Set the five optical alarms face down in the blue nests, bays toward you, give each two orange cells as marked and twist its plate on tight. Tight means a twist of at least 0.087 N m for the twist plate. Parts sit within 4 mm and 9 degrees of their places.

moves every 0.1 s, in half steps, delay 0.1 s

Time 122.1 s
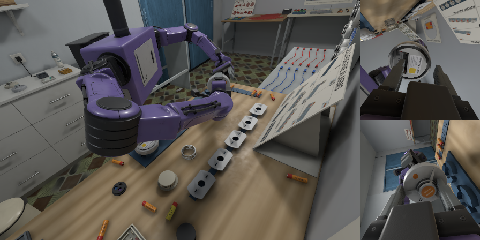C538 R533577414518513598500599487072e465539307 L541577418479500402585451482065e510549540

L495498484
L496498489
hold
hold
L500500500
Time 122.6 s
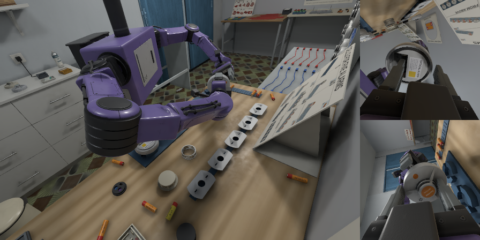C538 R533577414518513598500599487072e466539307 L540577415479500402585450482065e511549538

hold
hold
L500500500500500500479
hold
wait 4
R499500502500500500518
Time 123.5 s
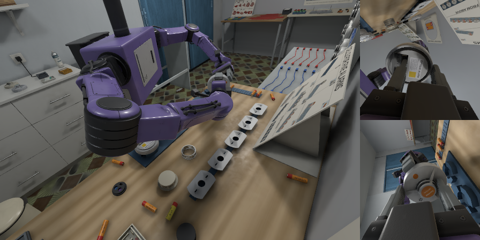C538 R533577414518513598500599487072e465539307 L540577415479500402585450482053e511549538

hold
hold
R500500500
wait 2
R498500496
R499498492
R496496482
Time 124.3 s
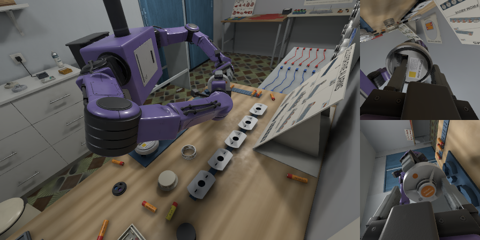C538 R533577414518513598500599487090e465539307 L540577415479500402585450482053e511549538

R495494471
R492494458498498499500
R490494447497498500500 L498500499
R490496431492498501500e453490482 L498500499502500501500
R489498419486500502500 L497502498506500499500
